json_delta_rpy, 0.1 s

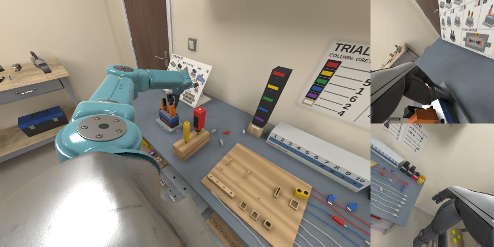R 369 -448 405, 0 0 -100, 100 0 0, 96, tips 15 -12 123, 21 106 124, 4 106 125. L 369 721 124, 0 0 -100, 24 -97 0, 0, tips 16 -36 124, 16 -57 125, 6 -45 62. Base. Head 61 40. Camera 87 74 584, 37 67 -65, 87 -49 0

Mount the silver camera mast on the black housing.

{"left": {"position": {"x": 0.2, "y": -0.1, "z": -1.1}}}
